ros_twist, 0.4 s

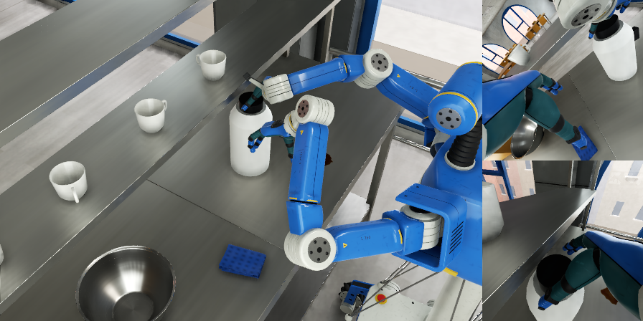R 694 -13 298, 60 0 -80, 0 -100 0, 96, tips 15 -12 123, 21 106 124, 4 107 125. L 508 228 337, 0 0 -100, -100 0 0, 96, tips 15 12 123, 21 -106 124, 4 -106 125. Camera 116 1158 1286, 34 -63 -70, -88 -47 0

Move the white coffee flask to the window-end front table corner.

right_twist: {linear: {x: 0.012, y: -0.008, z: -0.038}, angular: {x: 0.00, y: 0.00, z: 0.00}}
right_gripper: {position: 0.096}
right_thumb: {thumb_x: 0.000, thumb_y: 0.000, thumb_z: 0.000}
right_index: {index_x: 0.000, index_y: 0.000, index_z: 0.000}
right_middle: {middle_x: 0.000, middle_y: 0.000, middle_z: 0.000}
left_twist: {linear: {x: 0.000, y: 0.000, z: 0.000}, angular: {x: 0.00, y: 0.00, z: 0.00}}
left_gripper: {position: 0.096}
left_thumb: {thumb_x: 0.000, thumb_y: 0.000, thumb_z: 0.000}
left_index: {index_x: 0.000, index_y: 0.000, index_z: 0.000}
left_middle: {middle_x: 0.000, middle_y: 0.000, middle_z: 0.000}
